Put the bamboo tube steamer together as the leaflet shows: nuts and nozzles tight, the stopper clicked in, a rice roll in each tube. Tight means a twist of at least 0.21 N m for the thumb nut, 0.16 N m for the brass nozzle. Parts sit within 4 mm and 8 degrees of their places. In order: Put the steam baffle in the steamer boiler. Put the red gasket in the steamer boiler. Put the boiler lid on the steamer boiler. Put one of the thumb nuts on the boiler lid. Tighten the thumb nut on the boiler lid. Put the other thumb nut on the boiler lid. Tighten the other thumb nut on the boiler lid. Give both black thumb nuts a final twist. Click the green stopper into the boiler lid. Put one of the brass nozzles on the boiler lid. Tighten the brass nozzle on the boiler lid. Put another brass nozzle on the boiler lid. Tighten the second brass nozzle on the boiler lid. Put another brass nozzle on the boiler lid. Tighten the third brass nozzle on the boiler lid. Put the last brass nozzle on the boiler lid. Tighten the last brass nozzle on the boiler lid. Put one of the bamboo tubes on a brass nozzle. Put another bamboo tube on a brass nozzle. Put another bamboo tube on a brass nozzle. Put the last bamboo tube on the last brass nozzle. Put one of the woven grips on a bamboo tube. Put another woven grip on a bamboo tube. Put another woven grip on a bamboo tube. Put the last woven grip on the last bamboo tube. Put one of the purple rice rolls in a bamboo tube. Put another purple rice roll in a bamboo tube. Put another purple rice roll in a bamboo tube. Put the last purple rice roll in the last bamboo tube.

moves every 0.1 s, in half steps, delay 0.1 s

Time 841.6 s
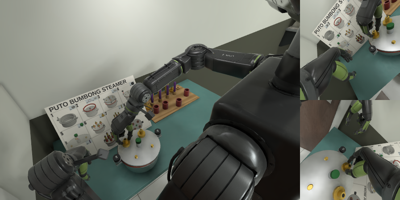C538 R465634351500600499414500450011t510529626i520565626m507544574r490541566l478540559e546568407 L438626315500600500536500407041t515481624i523425625m506425625r490460566l478461560e485633266

Rt494508499i505493499
Rt502508499i499493499
Rt506508499i495492498
Rt508506500
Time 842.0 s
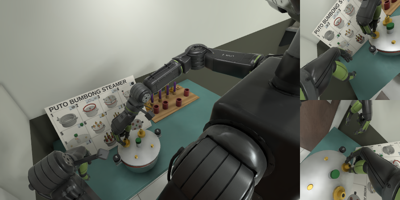C538 R465634351500600499414500450000t502537625i527556625m507544574r490541566l478540559e546568407 L438626315500600500536500407041t515481624i523425625m506425625r490460566l478461560e485633266

hold
Ri498497499
Rt507504500i498497499
Ri497497499
Rt508504499i496497498
Rt509504499i496497498
